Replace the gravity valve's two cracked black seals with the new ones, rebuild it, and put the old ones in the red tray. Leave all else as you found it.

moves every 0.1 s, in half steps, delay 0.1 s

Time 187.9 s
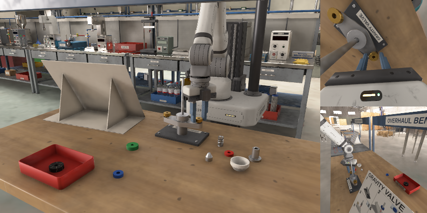C519 R534592469502600500594498535035e555463529

R500500500500530500500
hold
hold
R500500500500500500465
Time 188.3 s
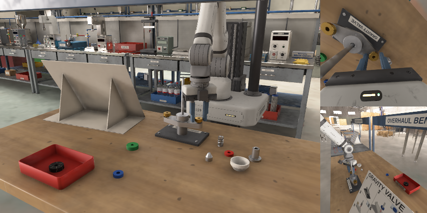C519 R534592469502600500599498516035e555463529

hold
hold
hold
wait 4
R500500500500480500500
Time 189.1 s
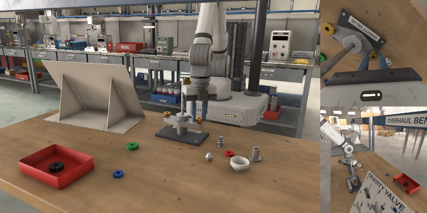C519 R534592469502600500599498516027e555463528

R500498500500458500500
R500498500500432500500
R500498500500414500500
R500498500500406500500
